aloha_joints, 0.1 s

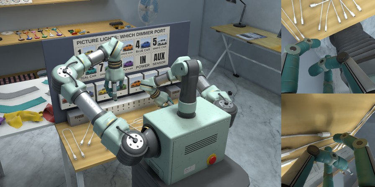R joints 99 23 -128 74 -130 123 -65, 530 -335 37, -25 -62 -74, -27 -69 67, 30, tips 0 28 102, 18 10 147, -18 10 146. L joints 119 24 -90 97 -104 121 -56, 445 79 287, 0 0 -100, 0 -100 0, 38, tips 0 -28 102, 23 -13 147, -23 -13 146. Torso joints 281. Base. Camera -626 583 924, 76 -45 -47, -51 -86 0
[2.076, 0.415, -1.573, 1.694, -1.812, 2.113, -0.983, 0.27, 0.000, -0.028, 0.102, 0.023, -0.013, 0.147, -0.023, -0.013, 0.146, 1.734, 0.399, -2.230, 1.296, -2.264, 2.146, -1.129, 0.21, 0.000, 0.028, 0.102, 0.018, 0.010, 0.147, -0.018, 0.010, 0.146, 0.281, 0.000, 0.000, 0.000]

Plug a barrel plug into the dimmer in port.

[2.076, 0.415, -1.573, 1.694, -1.812, 2.113, -0.983, 0.27, 0.000, -0.028, 0.102, 0.023, -0.013, 0.147, -0.023, -0.013, 0.146, 1.727, 0.407, -2.228, 1.339, -2.283, 2.117, -1.116, 0.21, 0.000, 0.028, 0.102, 0.018, 0.010, 0.147, -0.018, 0.010, 0.147, 0.281, 0.000, 0.000, 0.000]
